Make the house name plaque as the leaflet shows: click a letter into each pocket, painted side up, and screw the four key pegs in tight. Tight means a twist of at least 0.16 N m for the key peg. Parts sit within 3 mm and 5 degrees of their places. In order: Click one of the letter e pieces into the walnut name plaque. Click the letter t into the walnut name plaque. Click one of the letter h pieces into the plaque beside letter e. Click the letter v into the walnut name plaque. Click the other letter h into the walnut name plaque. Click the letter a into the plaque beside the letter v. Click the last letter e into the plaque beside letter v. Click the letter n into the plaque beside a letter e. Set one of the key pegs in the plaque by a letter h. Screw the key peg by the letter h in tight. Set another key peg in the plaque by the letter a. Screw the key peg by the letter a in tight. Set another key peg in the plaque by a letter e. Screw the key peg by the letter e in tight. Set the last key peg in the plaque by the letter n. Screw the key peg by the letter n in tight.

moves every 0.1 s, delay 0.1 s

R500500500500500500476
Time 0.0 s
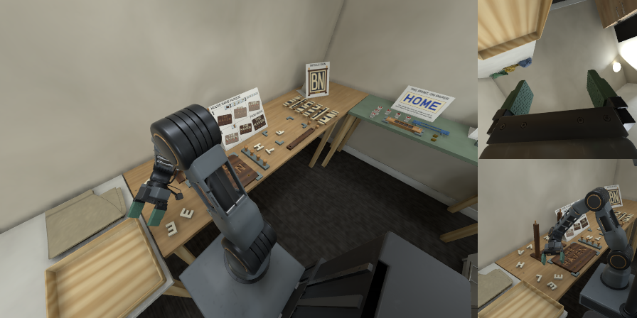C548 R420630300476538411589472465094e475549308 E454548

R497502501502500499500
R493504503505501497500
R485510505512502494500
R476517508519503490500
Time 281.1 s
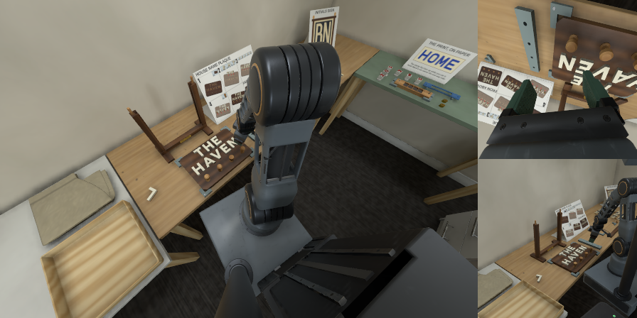C560 R502649369493593537453530417080e515536300 E469560

done
